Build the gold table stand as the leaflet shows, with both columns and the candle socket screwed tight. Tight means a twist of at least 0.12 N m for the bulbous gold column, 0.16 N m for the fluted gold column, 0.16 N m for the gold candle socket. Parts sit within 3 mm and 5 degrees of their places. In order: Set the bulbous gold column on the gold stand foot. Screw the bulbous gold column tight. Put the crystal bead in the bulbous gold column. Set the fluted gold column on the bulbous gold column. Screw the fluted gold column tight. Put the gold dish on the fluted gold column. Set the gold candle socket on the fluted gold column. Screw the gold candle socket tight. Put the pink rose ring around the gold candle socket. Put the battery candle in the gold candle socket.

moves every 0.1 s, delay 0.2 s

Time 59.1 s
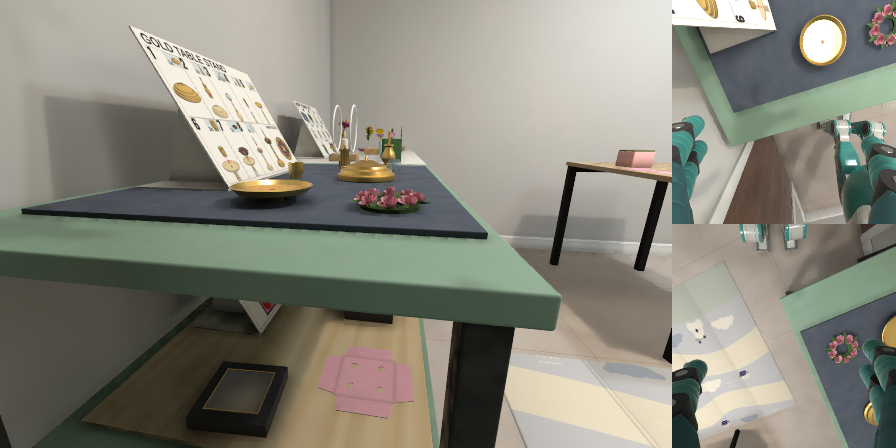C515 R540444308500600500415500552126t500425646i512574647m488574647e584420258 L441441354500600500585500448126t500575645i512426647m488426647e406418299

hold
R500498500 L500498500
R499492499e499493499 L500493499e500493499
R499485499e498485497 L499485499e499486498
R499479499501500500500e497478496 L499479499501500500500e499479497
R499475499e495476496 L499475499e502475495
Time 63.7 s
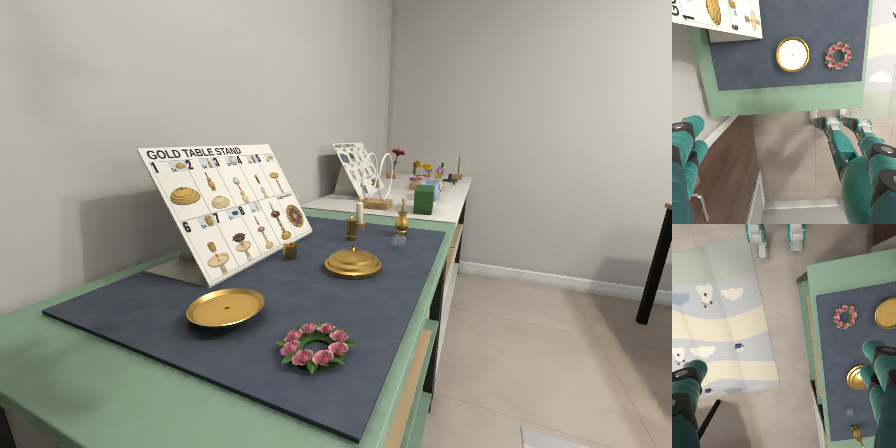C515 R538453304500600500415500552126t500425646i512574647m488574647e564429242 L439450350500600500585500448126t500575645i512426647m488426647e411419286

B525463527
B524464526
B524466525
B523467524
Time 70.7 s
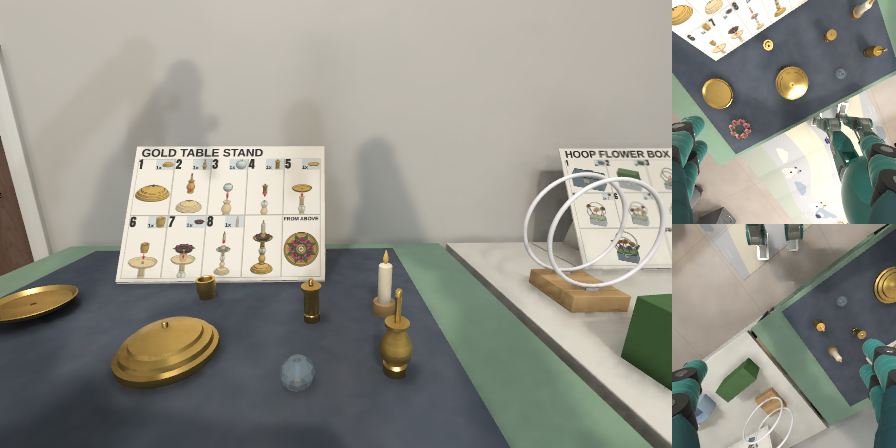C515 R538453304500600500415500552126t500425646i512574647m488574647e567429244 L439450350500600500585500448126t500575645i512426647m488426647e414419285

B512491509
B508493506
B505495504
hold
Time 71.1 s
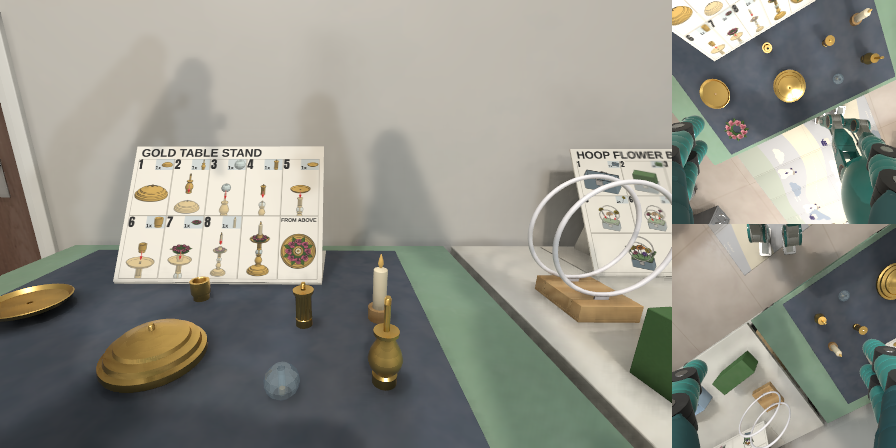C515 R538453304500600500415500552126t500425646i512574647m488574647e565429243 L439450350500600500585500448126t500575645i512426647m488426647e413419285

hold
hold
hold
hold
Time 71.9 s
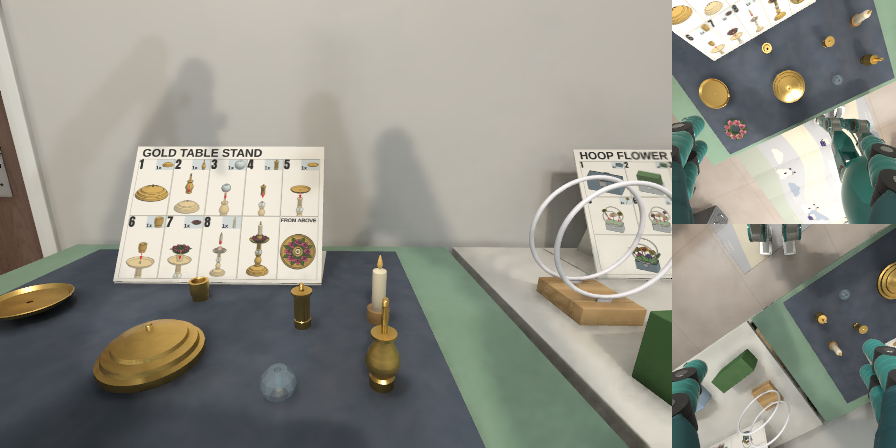C515 R538453304500600500415500552126t500425646i512574647m488574647e566429243 L439450350500600500585500448126t500575645i512426647m488426647e413419285

L494497498501499499500
L491496497501498498500
L489496497501497498500
L487495496501497498500e490498492
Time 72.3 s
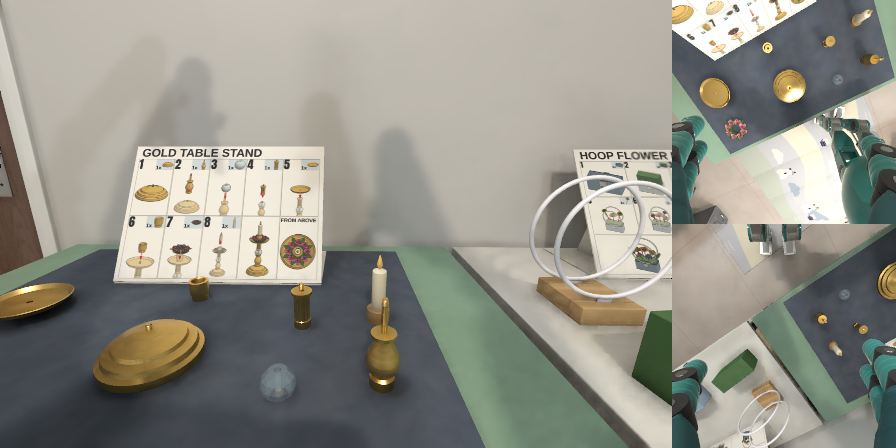C515 R538453304500600500415500552126t500425646i512574647m488574647e566429243 L438450350500600500586500448126t500575645i512426647m488426647e412419285

L484494495501497497500e487498490
L483494494502496496500e484500490
L481497494501496496500e482502490
L480498494501496495500e481504491
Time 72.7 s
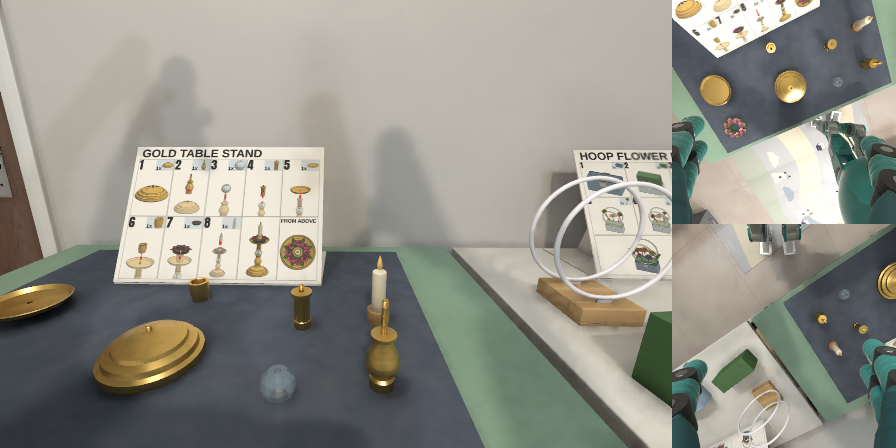C515 R537453304500600500415500552126t500425646i512574647m488574647e565429243 L433448348503600502588498452126t500575645i512426647m488426647e407418281

L480496492502496494500e479504488
L480502492500496494500e479507491
L481502493500497493500e477509491
L482503493500497492500e477509490
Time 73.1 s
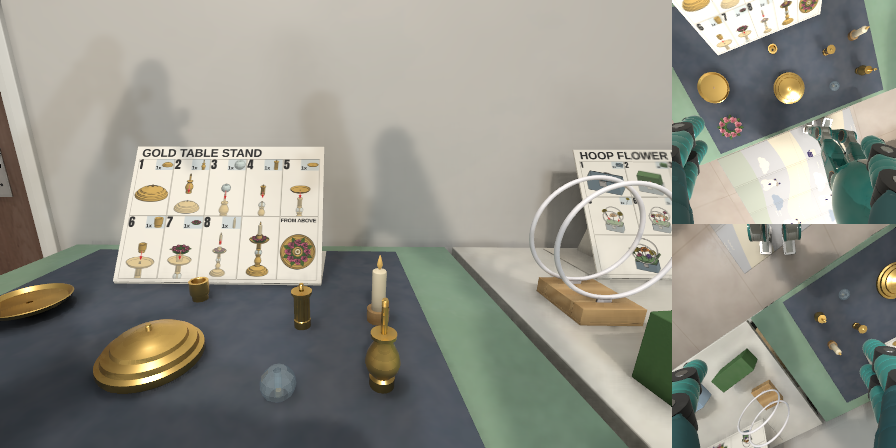C515 R538453304500600500415500552126t500425646i512574647m488574647e566429244 L424446345511599505590492458126t500575645i512426647m488426647e399419277

L485511493498498493500e479514495
L488511494498498492500e478516495
L491513495498499492500e480517497
L495515495498501491500
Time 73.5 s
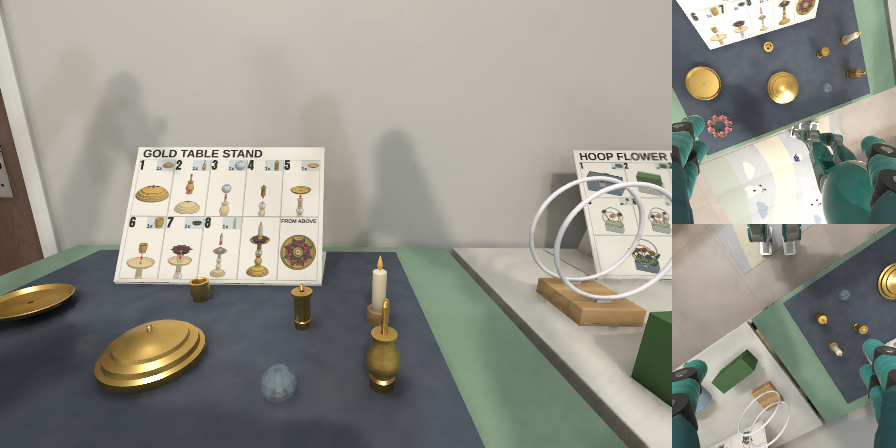C515 R538454304500600500415500552126t500425646i512574647m488574647e566429243 L417448342522597505591482462126t500575645i512426647m488426647e389425274

L500516496497502491500
L505515497497502492500e486519504
L509517497496503493500e488520507
L514516497496505493500e490521509
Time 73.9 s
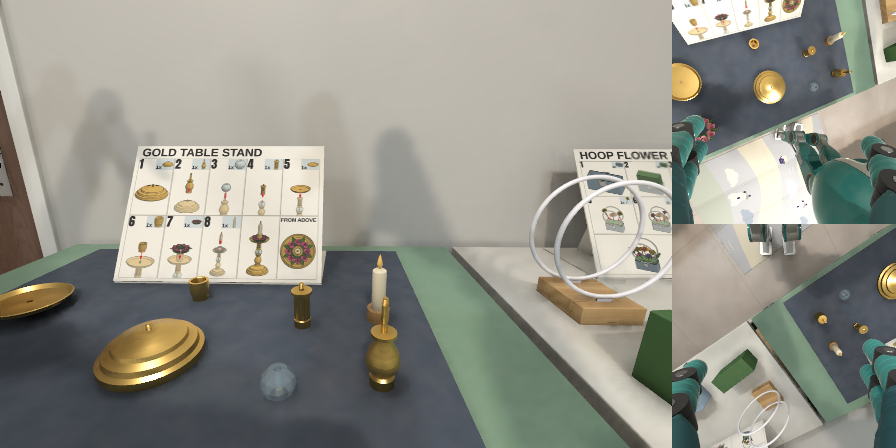C515 R537453304500600500415500552126t500425646i512574647m488574647e566429243 L415454340535594502587469462126t500575645i512426647m488426647e380432273

L518516498497506493500e493521512
L522516499497506494500e496520514
L526516501496506495500e500518517
L528513501497505497500e503516518
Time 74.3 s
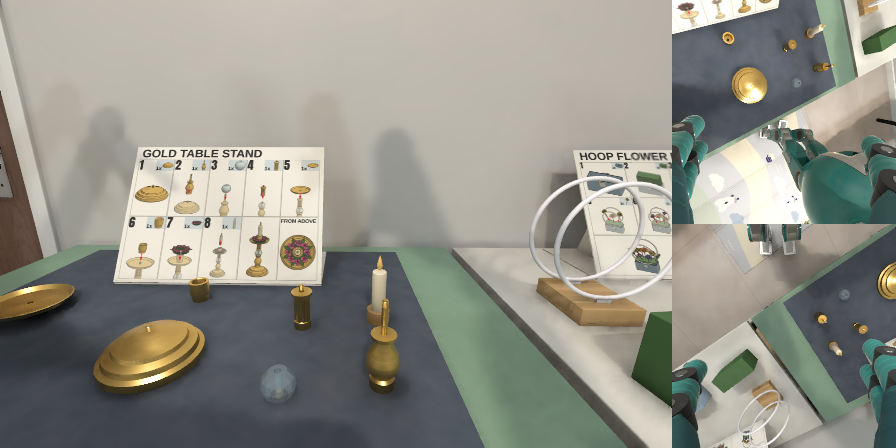C515 R537453304500600500415500552126t500425646i512574647m488574647e566429243 L420461339544589495581458459126t500575645i512426647m488426647e376441277

L530513501497505498500
L533511500498506499500
L533508499499506500500e509507517
L533507498500506501500e511505517
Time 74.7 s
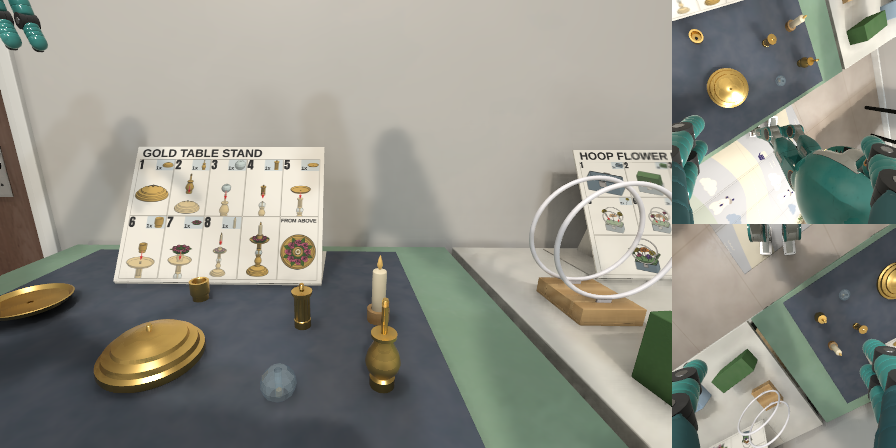C515 R538454304500600500415500552126t500425646i512574647m488574647e566429244 L433467339548587487575452454126t500575645i512426647m488426647e377448285

L532512502501505505500e516504521
L529527511502504511500e522506527
L524531519504504515500e524505526
L519531521506503517500e526504525
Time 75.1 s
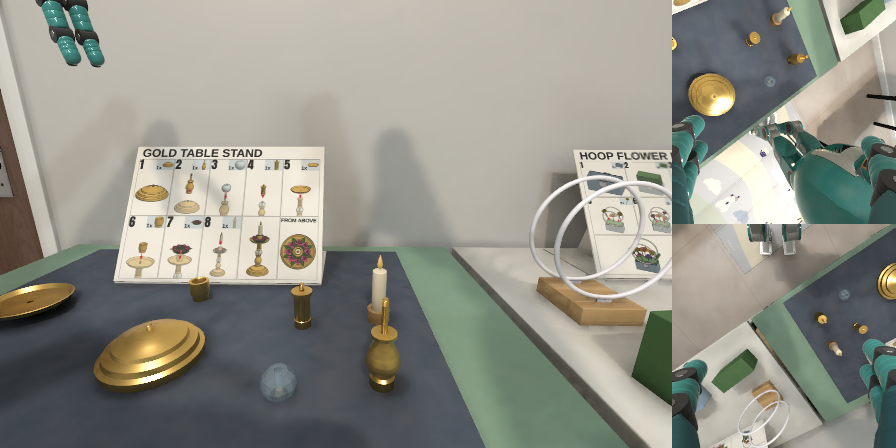C515 R538453304500600500415500552126t500425646i512574647m488574647e566429244 L446472339544588483572454449126t500575645i512426647m488426647e382451293

L516526520507502516500e525503521
L515520517507502514500e523501517
L513517514507502513500e521500514
L512514512507503511500e518500512
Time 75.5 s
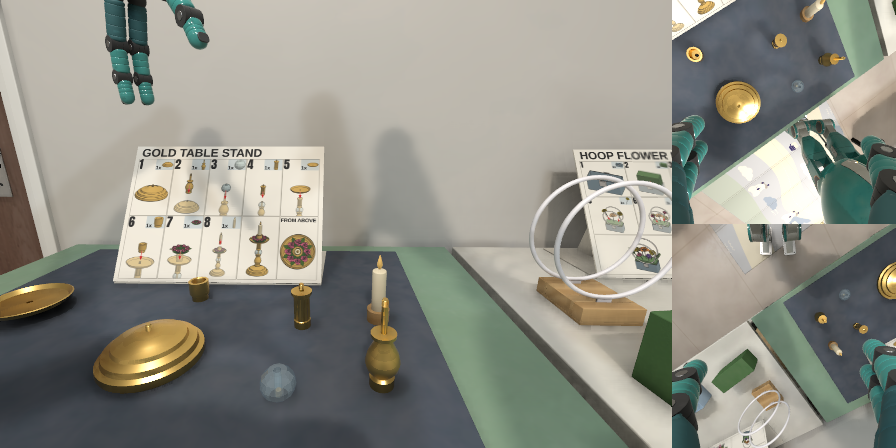C515 R538453304500600500415500552126t500425646i512574647m488574647e565429243 L455485347522597488578475442126t500575645i512426647m488426647e393453304

L510509511506502509500e515499509
L508506508505501507500
L505503505504501505500
L503502502
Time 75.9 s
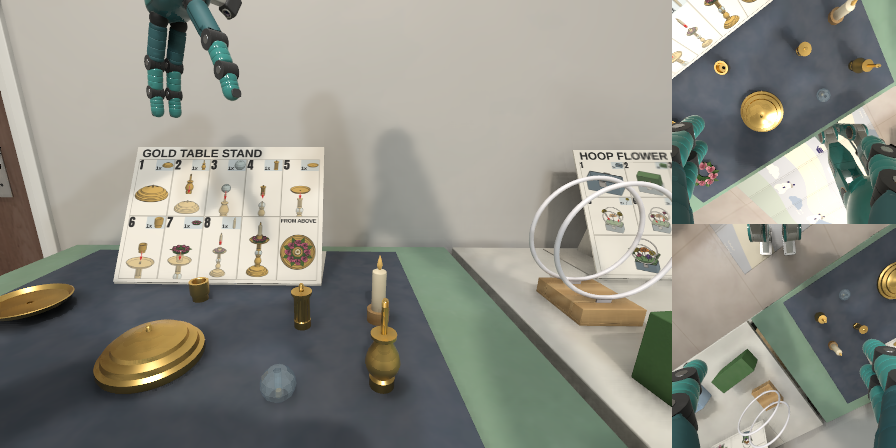C515 R538454304500600500415500552126t500425646i512574647m488574647e566429243 L459490352506600496578492438126t500575645i512426647m488426647e401453309

L501501501501501501500
hold
hold
L500500500
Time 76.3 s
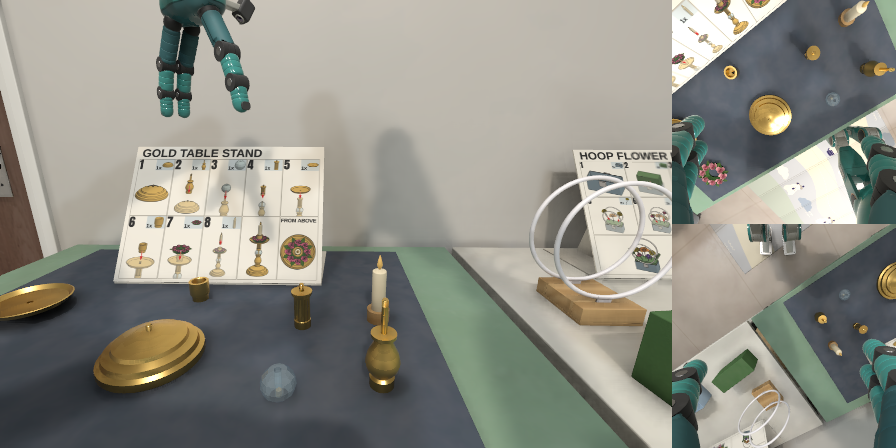C515 R538453304500600500415500552126t500425646i512574647m488574647e566429243 L461492354500600500578500437126t500575645i512426647m488426647e404453311

Lt500498500i500502500m500502500
R504501496 L504502498t500496501i500503501m500503501
R509504492e515495490 L510506495t500499500i500501500m500501500
R518510487e527493482 L521515490500501500500t500496500i500504500m500504500
R527516482e535494475 L530524485500502500500t500494500i500507500m500507500
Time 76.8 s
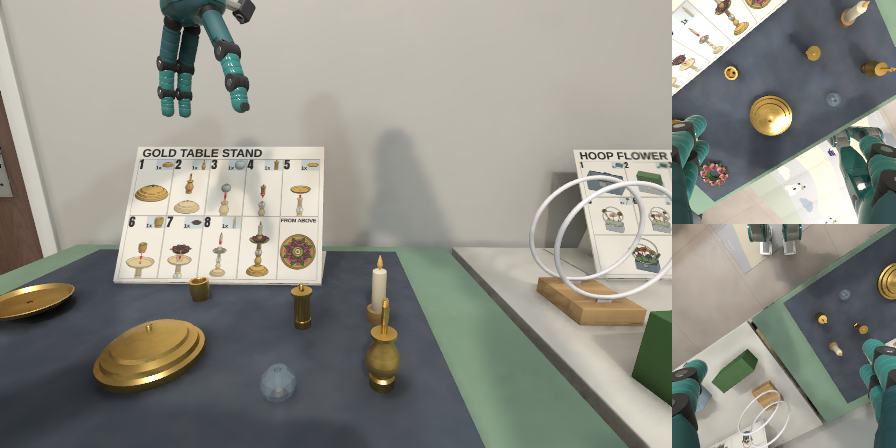C515 R538453303500600500415500552126t500425646i512574647m488574647e567429243 L461492354500600501578501437126t500573646i512428647m488428647e404453311

R532520479500500500500e537494470 L538531483500503500500t500494500i500501500m500501500
R532519477e534496469 L542533483500503499500t500493502i500505501m500505501
R533522477e535505472 L544537481500503499500t500498499i500504499m500504499
R534521479e534509474 L545534482500503499500t500492499i500510499m500510499
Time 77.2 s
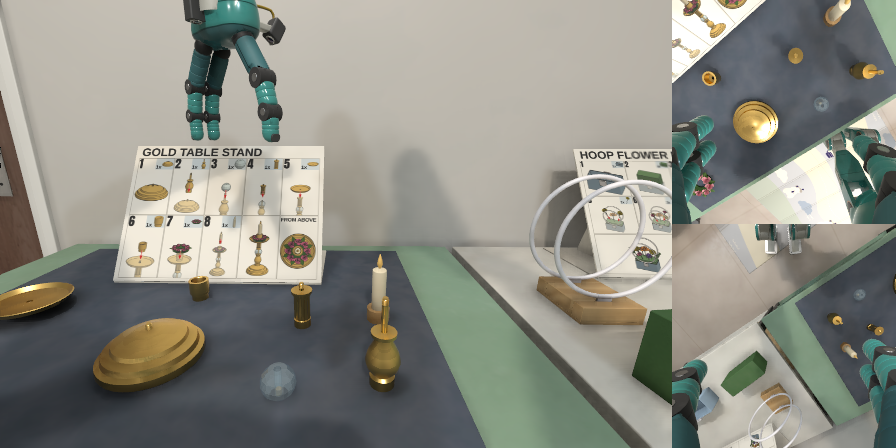C515 R546458297500600500415500552126t500425646i512574647m488574647e580426233 L471499350500600501576501435117t500568646i512433647m488433647e408456314

R535521479e532511474 L545534482500503500500t500493499i500509499m500509499e533514512
R535521478e529513473 L545534481500503500500t500492500i500511500m500511500e535514510
R533517477e525510471 L545532480500503499500t500494500i500512500m500512500e536514507
R533521478e524513473 L542537479500503500500t500494500i500512500m500512500
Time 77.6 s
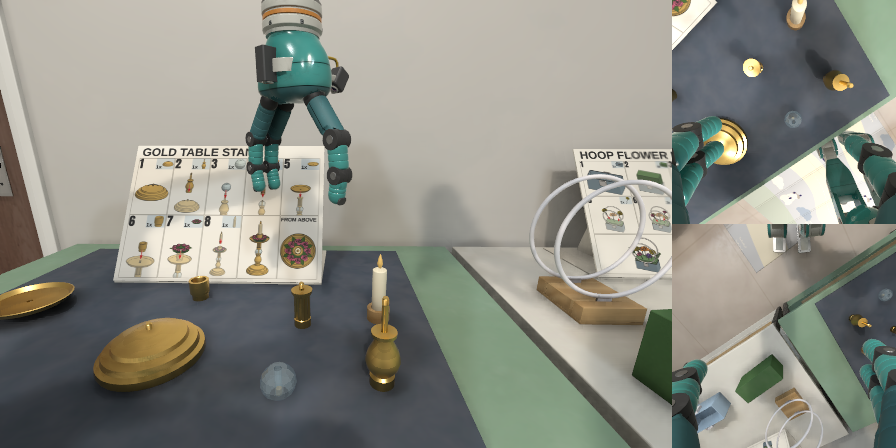C515 R563469287500600500415500552126t500425646i512574647m488574647e595429221 L492516341500600500573500432100t500559646i512442647m488442647e421462320

R533523479e523514473 L537534482500502500500t500494500i500510500m500510500
R533523479e520513471 L529528487500502499500t500493500i500505500m500505500
R533521477 L517520493t500492500i500504500m500504500
R534521475 L507513497t500495500i500501500m500501500
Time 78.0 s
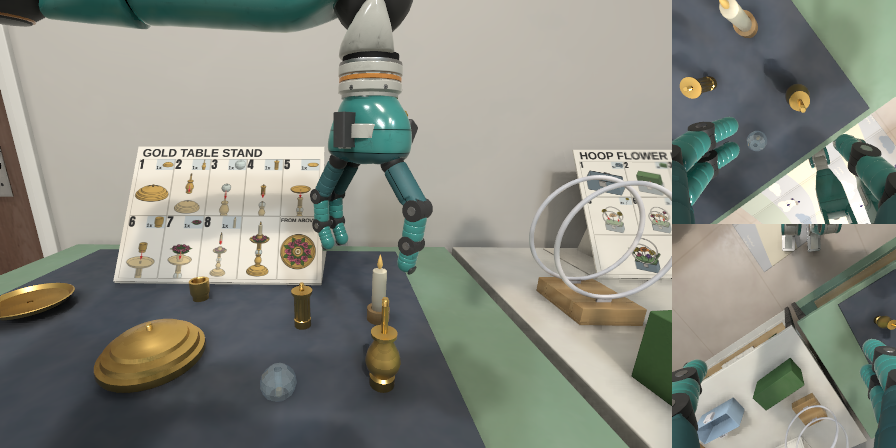C515 R575477278500600501415500552126t500425646i512574647m488574647e605435209 L509529333500600500570501429082t500553646i512454647m488454647e437469323

R533523476 L501507499t500497500i500507500m500507500
R534522478 Lt500501500i500501500m500501500
R533520479 L500500501t500497500
R532519480e507508473 Lt500492499i500504499m500504499
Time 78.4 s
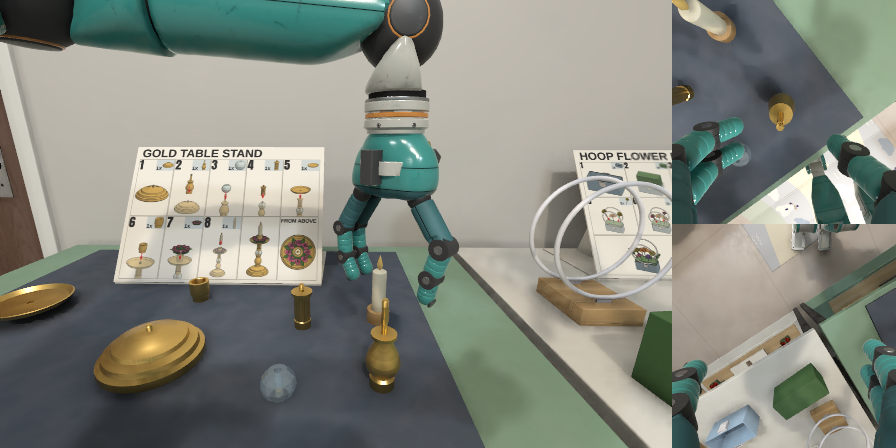C515 R592488267500600501415500552126t500425646i512574647m488574647e613441196 L515538331500600500569500428069t500545646i512459647m488459647e441473322

R524514484 L500500500t500499500i500499500m500499500
R516508490 Lt500499500
R509503495
hold
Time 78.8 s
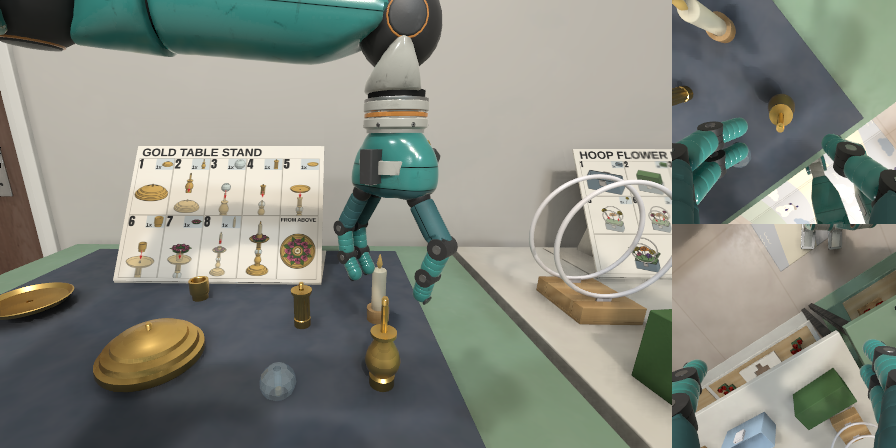C515 R605495259500600500415500552126t500425646i512574647m488574647e616444185 L515537331500600500569500428061t500541645i512462646m488462646e441473323

hold
hold
hold
hold
L500501500
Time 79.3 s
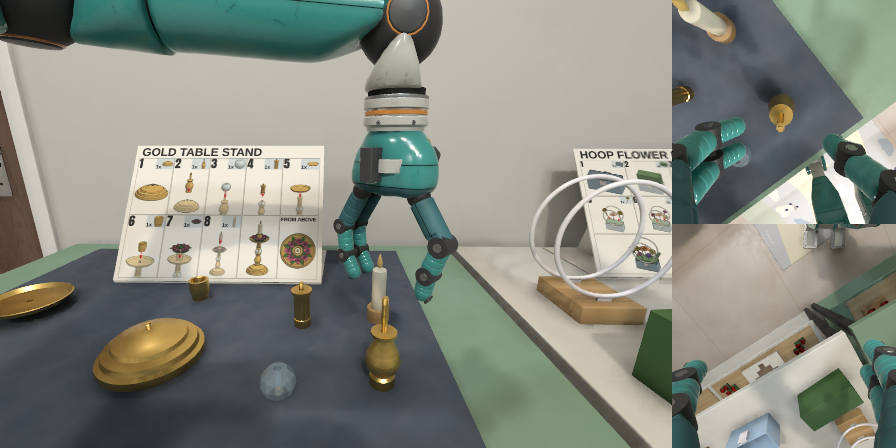C515 R607496257500600500415500552126t500425646i512574647m488574647e616445183 L515537331501600500569500428065t500542646i512460647m488460647e441473323

R500502500 L500502500
L500502500
R500501500
hold
hold
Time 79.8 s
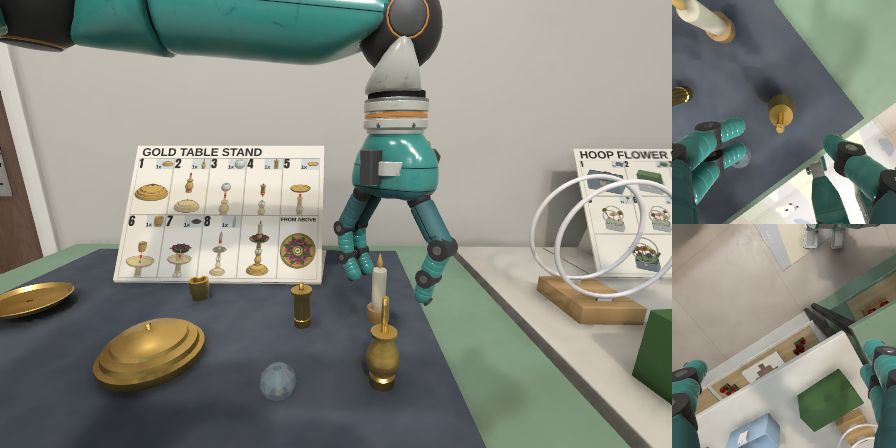C515 R607496257500600500415500552126t500425646i512574647m488574647e616445183 L515538331500600500569500428065t500542646i512460647m488460647e441473323

L499505501
L498512501
L498523502
L499531502
L500536501
L500536501i500501500m500501500
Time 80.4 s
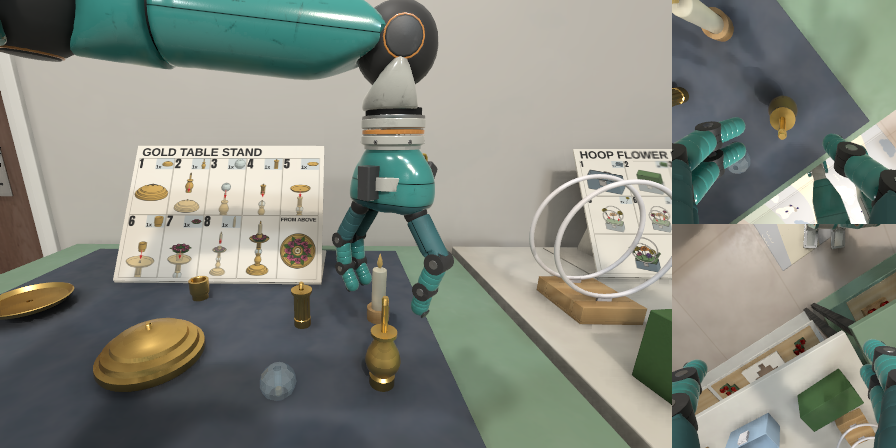C515 R607496257500600500415500552126t500425646i512574647m488574647e616445183 L515543331500600500569500428065t500542646i512460647m488460647e441476323

L501533500t500496500i500503500m500503500e504514497
L500528500t500498500i500502500m500502500
L500518500t500496500i500503500m500503500
L499513499t500497500i500503500m500503500
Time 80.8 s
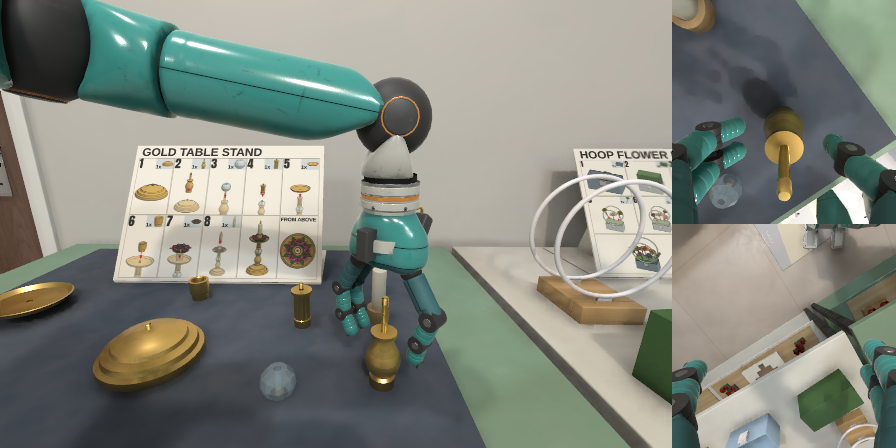C515 R607497257500600500415500552126t500425646i512574647m488574647e616445183 L515558331500600500569500428063t500541646i512460647m488460647e442484322

L500504501500501500500t500490500i500511500m500511500
Lt500494499i500505500m500505500
Lt500497500
L500500500t500492500i500507500m500507500
